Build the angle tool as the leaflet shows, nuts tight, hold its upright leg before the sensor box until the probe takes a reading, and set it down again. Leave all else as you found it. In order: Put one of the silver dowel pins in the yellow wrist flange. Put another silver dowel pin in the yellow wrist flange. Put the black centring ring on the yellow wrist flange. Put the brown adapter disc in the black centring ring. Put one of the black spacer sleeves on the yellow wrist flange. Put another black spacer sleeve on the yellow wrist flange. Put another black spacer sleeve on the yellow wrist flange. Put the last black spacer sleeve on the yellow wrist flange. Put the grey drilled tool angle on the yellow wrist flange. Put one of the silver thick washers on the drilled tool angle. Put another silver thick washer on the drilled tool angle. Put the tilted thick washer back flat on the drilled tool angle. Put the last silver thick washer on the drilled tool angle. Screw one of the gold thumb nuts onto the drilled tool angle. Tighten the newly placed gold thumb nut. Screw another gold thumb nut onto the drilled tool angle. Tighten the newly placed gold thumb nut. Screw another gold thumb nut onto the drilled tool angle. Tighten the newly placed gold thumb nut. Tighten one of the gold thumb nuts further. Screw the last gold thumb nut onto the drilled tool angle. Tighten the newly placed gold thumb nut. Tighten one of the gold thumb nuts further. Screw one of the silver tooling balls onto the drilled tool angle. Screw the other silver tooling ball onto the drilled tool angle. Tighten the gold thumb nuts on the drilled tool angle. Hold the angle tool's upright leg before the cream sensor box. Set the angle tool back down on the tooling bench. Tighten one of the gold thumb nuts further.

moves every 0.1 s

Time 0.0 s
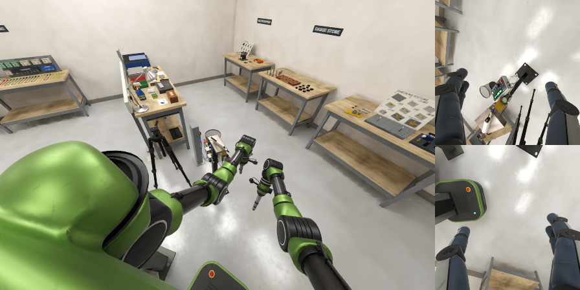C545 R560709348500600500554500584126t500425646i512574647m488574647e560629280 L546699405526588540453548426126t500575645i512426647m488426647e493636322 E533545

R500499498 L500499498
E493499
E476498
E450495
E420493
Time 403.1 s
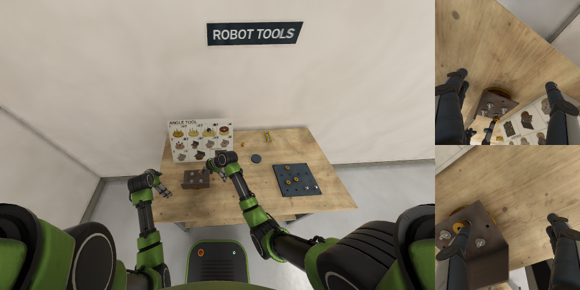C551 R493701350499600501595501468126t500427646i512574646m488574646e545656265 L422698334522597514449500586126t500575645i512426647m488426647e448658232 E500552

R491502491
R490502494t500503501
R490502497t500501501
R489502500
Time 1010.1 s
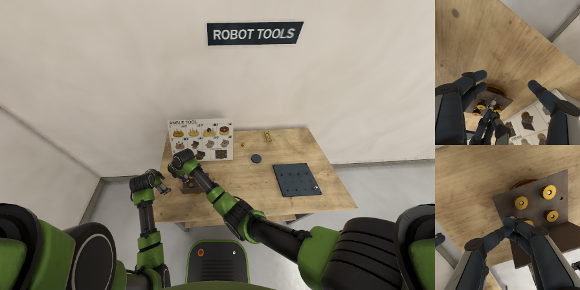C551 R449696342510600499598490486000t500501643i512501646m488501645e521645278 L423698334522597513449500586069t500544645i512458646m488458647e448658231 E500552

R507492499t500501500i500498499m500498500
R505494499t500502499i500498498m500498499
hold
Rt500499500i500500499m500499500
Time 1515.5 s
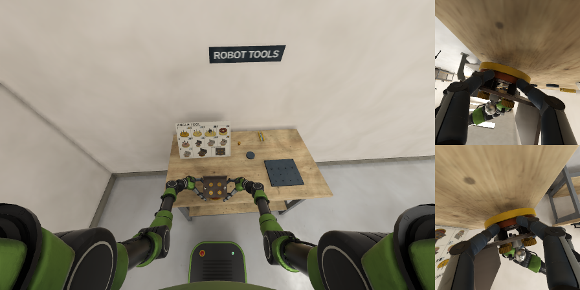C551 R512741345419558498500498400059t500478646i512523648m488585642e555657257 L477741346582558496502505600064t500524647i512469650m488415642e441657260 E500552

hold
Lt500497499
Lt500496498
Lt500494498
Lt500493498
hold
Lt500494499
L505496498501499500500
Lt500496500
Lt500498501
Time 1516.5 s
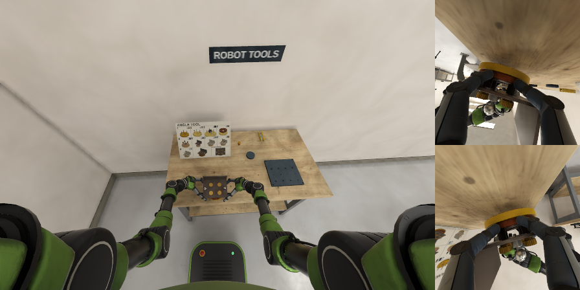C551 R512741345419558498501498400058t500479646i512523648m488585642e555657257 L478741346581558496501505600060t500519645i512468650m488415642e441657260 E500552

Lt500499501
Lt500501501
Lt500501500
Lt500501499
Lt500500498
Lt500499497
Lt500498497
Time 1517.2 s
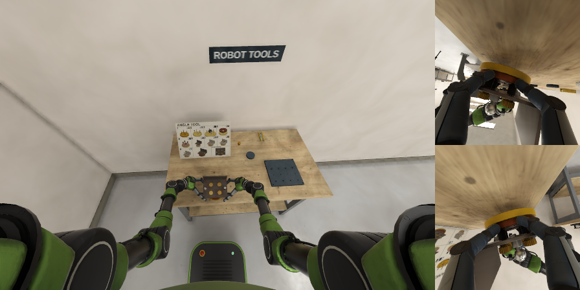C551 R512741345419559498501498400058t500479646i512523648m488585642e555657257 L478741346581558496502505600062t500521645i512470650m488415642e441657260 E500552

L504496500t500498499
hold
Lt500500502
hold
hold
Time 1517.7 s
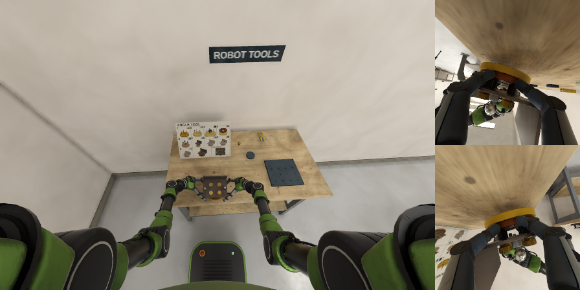C551 R512741345419558498500498400058t500479646i512523648m488585642e555657257 L477741346581558496502505600062t500522645i512469650m488415642e441657260 E500552

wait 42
R496496499
L504495499
R497495499
R498494499 L503494499
hold
L502494498
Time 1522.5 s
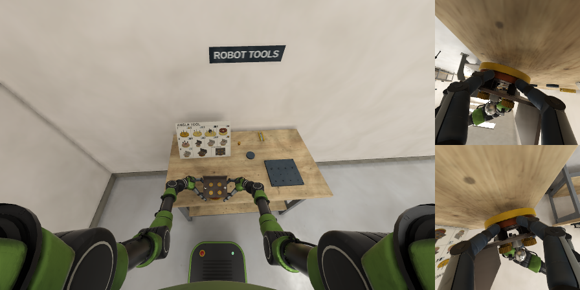C551 R512741345419558498500498400058t500479646i512523648m488585642e555657257 L478740346581558496502505600062t500522646i512469650m488415642e441657260 E500552

R498495499
L501495499
hold
hold
Rt500504500i500510500
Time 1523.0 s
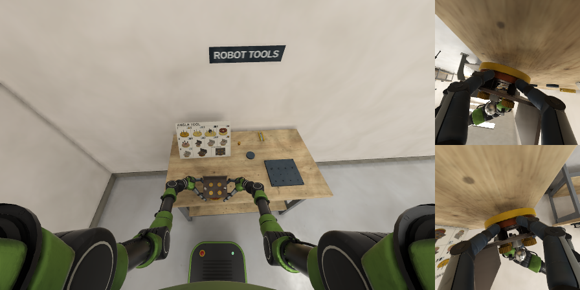C551 R512740345419558498500498400058t500479646i512523648m488585642e555657257 L477740346581558496502505600062t500522646i512469650m488415642e441657260 E500552

Ri500517500
Ri500518500
Ri500519500
Ri500515499
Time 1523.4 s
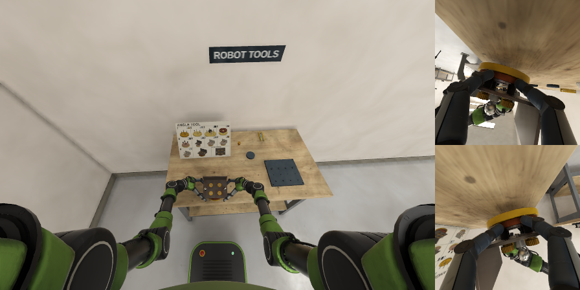C551 R512740345419558499499498400056t500485645i512531648m488585642e555657257 L478740345581558496502505600062t500521646i512469650m488415642e441657259 E500552

Ri500507499
Ri500503499
Ri500502500 Li500504500
Li500505500
hold
Rt500499500
hold
Li500505500
hold
Lt500496500i500499501
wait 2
L502495500i500503499
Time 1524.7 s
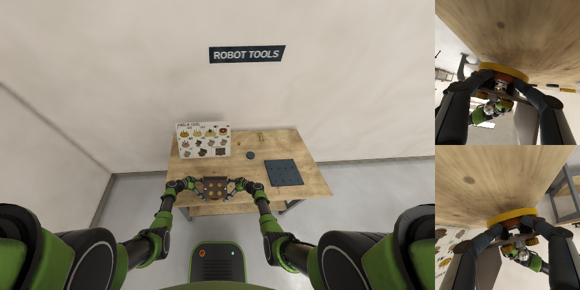C551 R512740345419558499499498400057t500483645i512531647m488585642e555658257 L477740345581558496502505600062t500520646i512466651m488415642e441657259 E500552

Lt500498499i500506498
Li500508497
Li500510496
Ri500503500 Li500512497
Li500512498
Li500511500
Li500510502
Li500509503
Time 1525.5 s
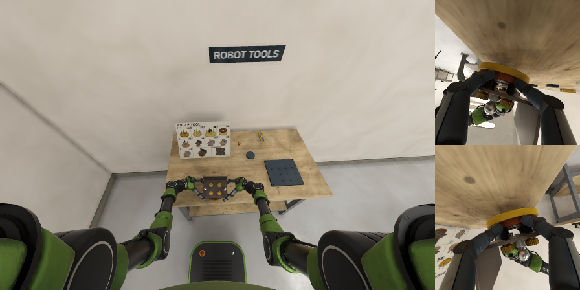C551 R512740345419558499500498400058t500483645i512531647m488585642e555657257 L478740345581558496502505600061t500520646i512470649m488415642e441657260 E500552

R498496499 Li500507502
Li500504501
Li500502499
Li500499498
Li500496497
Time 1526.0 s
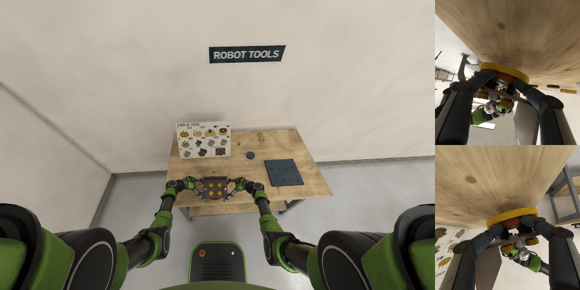C551 R512740345419558499500499400058t500483645i512531647m488585642e555657257 L477741345581558495502505600059t500519646i512470652m488415642e441657260 E500552

Li500493497
Li500493496
Li500493498
Li500493500
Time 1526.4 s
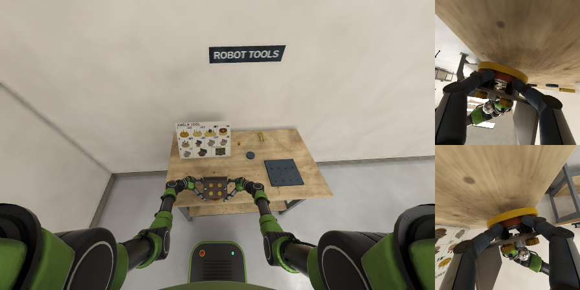C551 R512740345418558499500498400058t500484645i512532647m488585642e555657257 L478740346581558496501505600057t500517645i512469648m488415642e441657259 E500552

Li500499502
Li500502501
hold
Li500502499
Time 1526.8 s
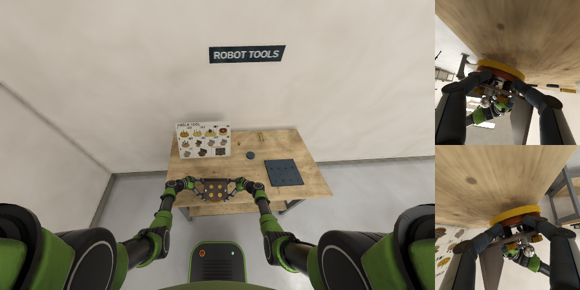C551 R512740345419558499501499400059t500483645i512535647m488585642e555657257 L477740346581558495502505600060t500517645i512465648m488415642e441657260 E500552

hold
hold
Li500500499
hold
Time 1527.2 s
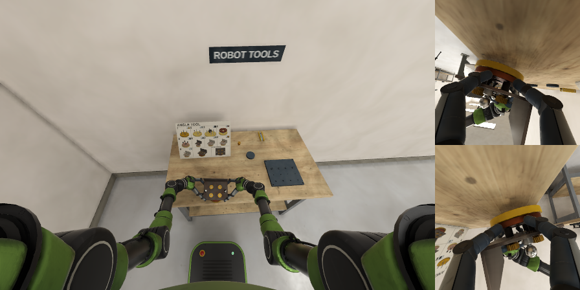C551 R512740345418558498501499400060t500483645i512535647m488586641e555657257 L477740346581558496502504600060t500518645i512467647m488415642e441657260 E500552

Ri500498500
Li500499500
Ri500497500
hold
Ri500496500
hold
Ri500496500
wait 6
Ri500498501
hold
hold
Ri500499500
hold
Ri500500499
Ri500501499
hold
Ri500502499
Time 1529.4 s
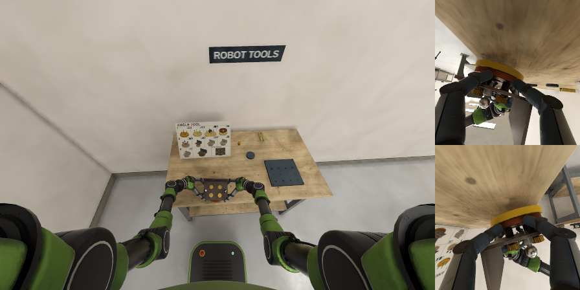C551 R512740345419558499501498400060t500483645i512534646m488587640e555657257 L477740346581558496502504600060t500518645i512467646m488415642e441657260 E500552

Ri500502500
Ri500503501
Ri500503502
Ri500504502
Ri500504503
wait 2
Ri500504501
Ri500503500
Ri500503499
Ri500503498
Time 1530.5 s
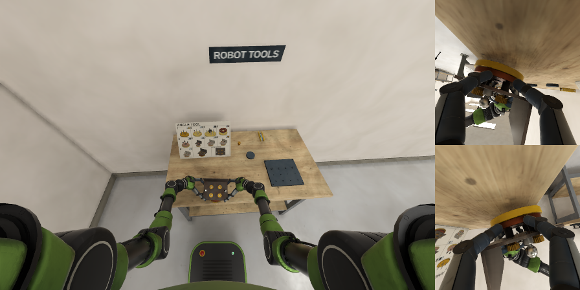C551 R512740345419558498501498400061t500483645i512535647m488587640e555657257 L477740346581558496502504600060t500518645i512467646m488415642e441657260 E500552

Ri500502497
hold
Ri500502499
Ri500500501
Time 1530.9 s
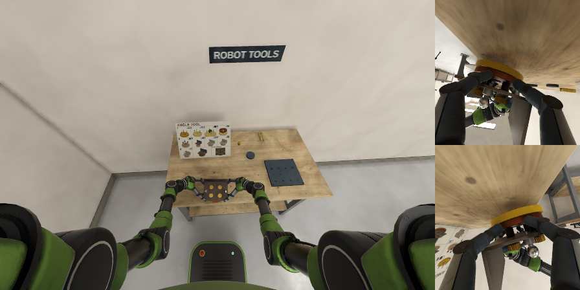C551 R512740345418558499501498400061t500483645i512535644m488587641e555657257 L477740346581558496502504600060t500518645i512466646m488415642e441657260 E500552

Ri500499502
Ri500498503
Ri500497504
Ri500497504
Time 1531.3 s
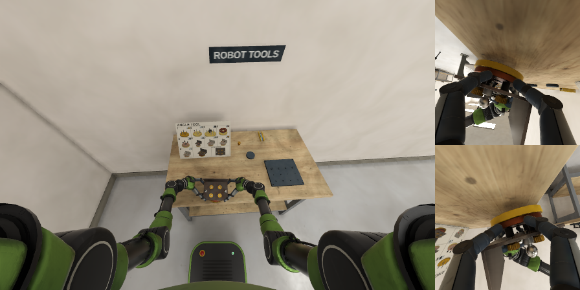C551 R512740345418558498501498400060t500483646i512535647m488586641e555657257 L477740346581558496502504600060t500518645i512466646m488415642e441657260 E500552

Ri500497503
Ri500497501
Ri500497499
Ri500497496
Ri500501496
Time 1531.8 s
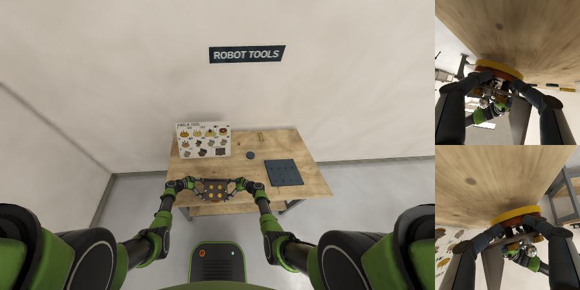C551 R512740345419558498501498400060t500483646i512534648m488586641e555657257 L477740346581558496502504600060t500518645i512466646m488415642e441657260 E500552

Ri500502496
Ri500501499
Ri500501502
hold
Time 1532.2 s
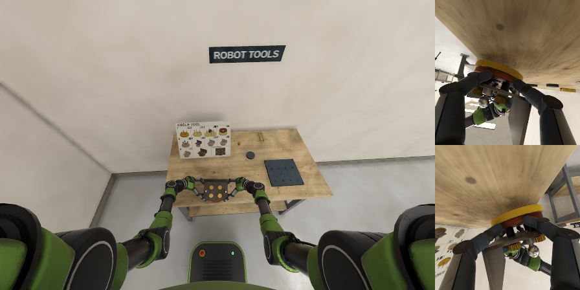C551 R512740345418558499501498400060t500483645i512535645m488586641e555657257 L477740346581558496502504600060t500518645i512466647m488415642e441657260 E500552

Ri500500503
Ri500500503
Ri500500504
hold
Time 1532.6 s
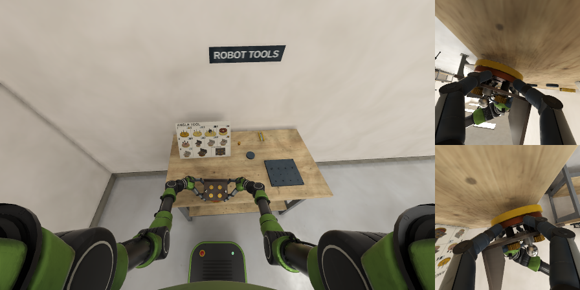C551 R513740345418558499501498400059t500483645i512534647m488585642e555657257 L477740346581558496502504600060t500518645i512466646m488415642e441657260 E500552

hold
Ri500502501
Ri500502499
Ri500503497
Ri500505496
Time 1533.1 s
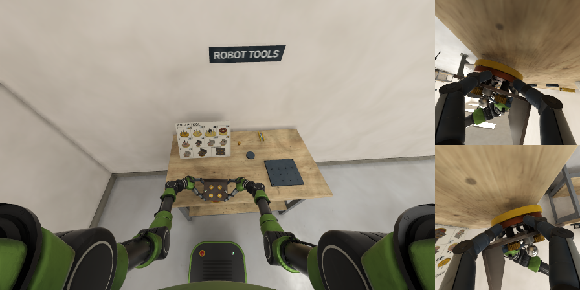C551 R512740345419558499501498400060t500483645i512535647m488586641e555657257 L477740346581558496502504600060t500517645i512466646m488415642e441657260 E500552

Ri500504496
Ri500502497
Ri500499499
Ri500497502
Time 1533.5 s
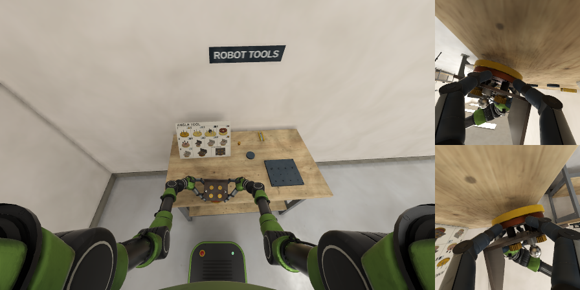C551 R512740345418558498501498400063t500483646i512537644m488589639e555657257 L477740346581558496503504600060t500518645i512466646m488415642e441657260 E500552

Ri500497503
Ri500496504
Ri500494504
Ri500492504
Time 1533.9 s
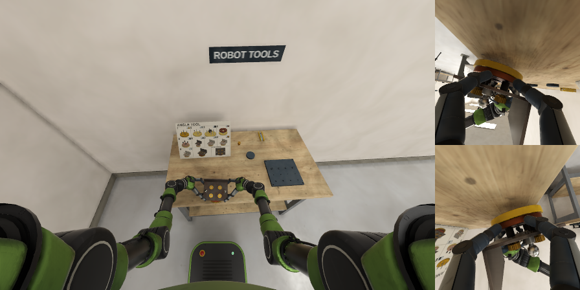C551 R512740345419558498501498400062t500481646i512535648m488586641e555657257 L477740346581558496502503600060t500518645i512466646m488415642e441657260 E500552

hold
Ri500492501
Ri500492498
Ri500494496
Ri500498496
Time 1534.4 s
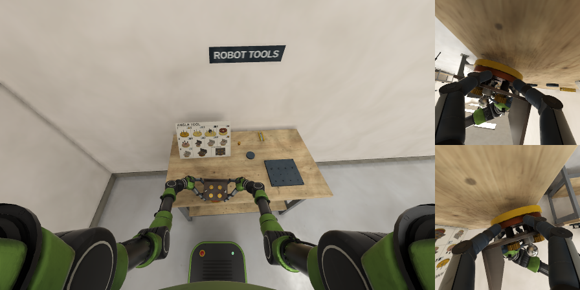C551 R512740345419558498501498400062t500481646i512534648m488586641e555657257 L477740346581558496502504600060t500518645i512466646m488415642e441657260 E500552

Ri500500496
Ri500501499
Ri500502501
hold
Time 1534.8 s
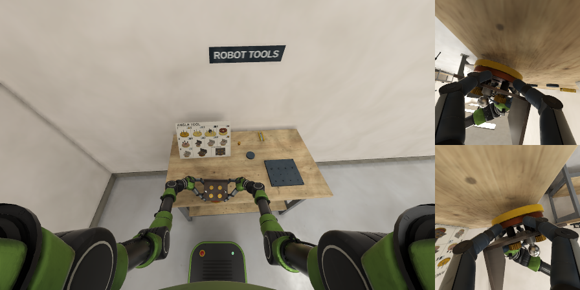C551 R512740345418558498501498400060t500483646i512533645m488586641e555657257 L477740346581558496502504600060t500518645i512466646m488415642e441657260 E500552

Ri500501502
Ri500502504
Ri500501504
Ri500502504
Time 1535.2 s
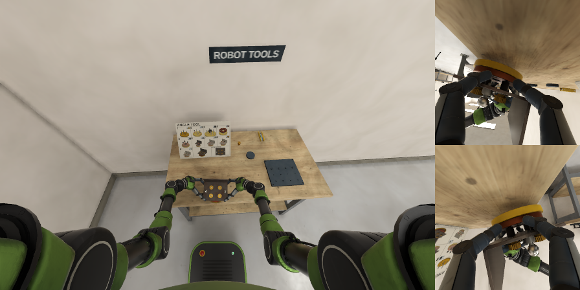C551 R513740345419558498501498400060t500482646i512533647m488585642e555657257 L477740346581558496502504600060t500518645i512466646m488415642e441657260 E500552

Ri500503503
Ri500504501
Ri500505499
Ri500505497
Ri500505496
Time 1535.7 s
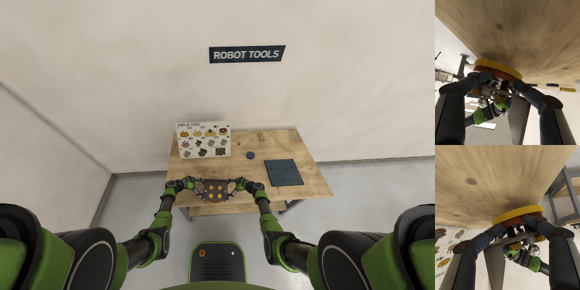C551 R512740345419558498501498400060t500483645i512535647m488587641e555657257 L477740346581558496502504600060t500517645i512466646m488415642e441657260 E500552

Ri500504496
Ri500503497
Ri500502500
Ri500499503
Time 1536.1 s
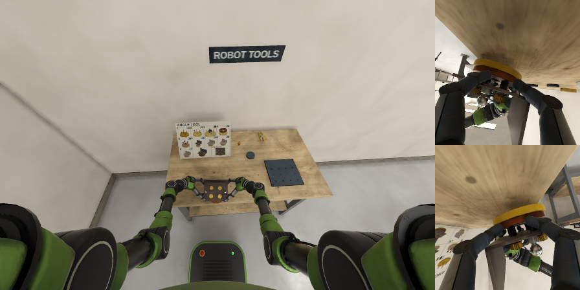C551 R512740345418558499501498400062t500483645i512537643m488586641e555657257 L477740346581558496502504600060t500517645i512465647m488415642e441657260 E500552

Ri500497503
Ri500493504
Ri500490504
Ri500490504
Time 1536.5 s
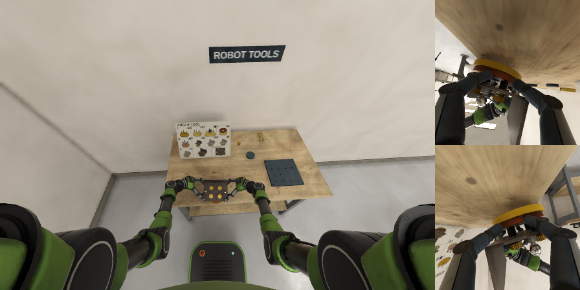C551 R513740345418558498501498400059t500483645i512535647m488583643e555657257 L477740346581558496502503600060t500518645i512466646m488415642e441657260 E500552

Ri500489502
Ri500490500
Ri500492497
Ri500498496
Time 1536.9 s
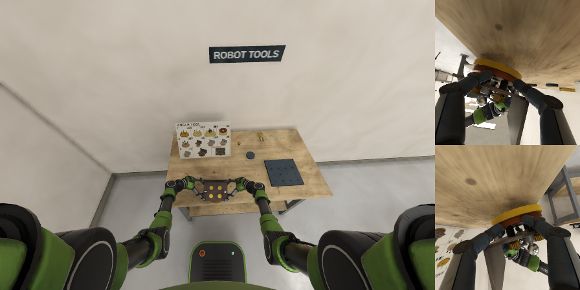C551 R513740345419558498501498400057t500483645i512533648m488582643e555657257 L477740346581558496502503600060t500518645i512466646m488415642e441657260 E500552

Ri500503496
Ri500504496
Ri500502497
Ri500500499
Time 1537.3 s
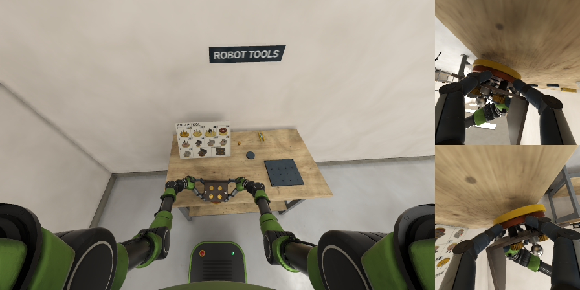C551 R512740345419558498501498400062t500483645i512537644m488587640e555657258 L477740346581558496503503600060t500518645i512466646m488415642e441657260 E500552

Ri500497502
Ri500494504
Ri500490504
Ri500490504
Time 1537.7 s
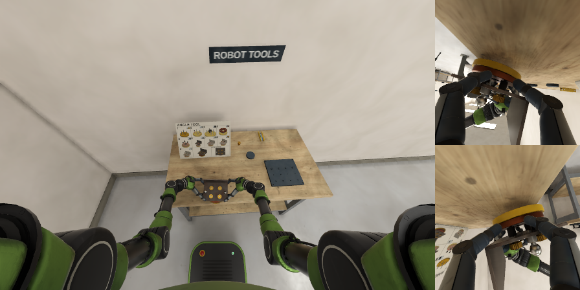C551 R512740345419558498501498400062t500481646i512535647m488585642e555657257 L477740346581558496502503600060t500518645i512466646m488415642e441657260 E500552

Ri500489503
hold
Ri500490499
Ri500492497
Ri500498497
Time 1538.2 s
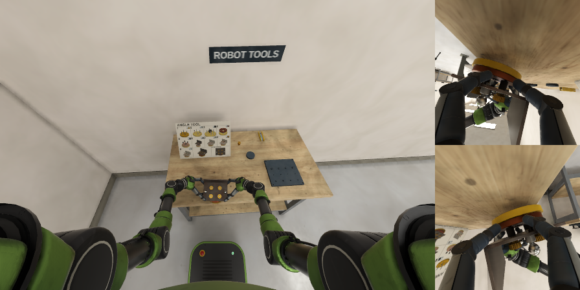C551 R513740345419559498501498400061t500481646i512534649m488585642e555657257 L477740346581558496502503600060t500518645i512466646m488415642e441657260 E500552

Ri500502496
Ri500503496
hold
Ri500502500
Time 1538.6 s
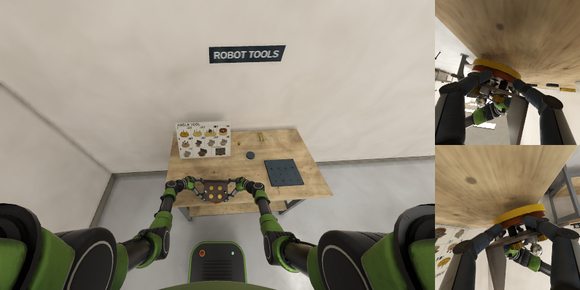C551 R512740345419558499501498400060t500483645i512535644m488586641e555657257 L477740346581558496502504600060t500518645i512466646m488415642e441657260 E500552

Ri500500502
Ri500499503
Ri500498504
Ri500495504
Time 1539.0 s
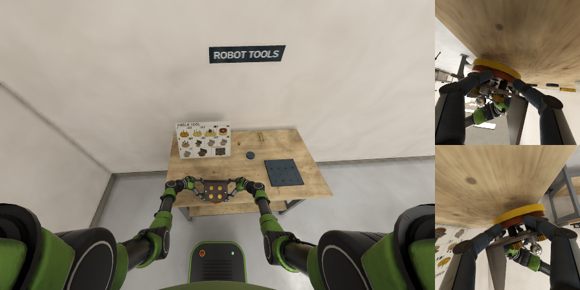C551 R512740345418558499501498400059t500483645i512534646m488585642e555657257 L477740346581558496502503600060t500518645i512466646m488415642e441657260 E500552

Ri500495504
Ri500496503
Ri500498502
Ri500499499
Ri500500497
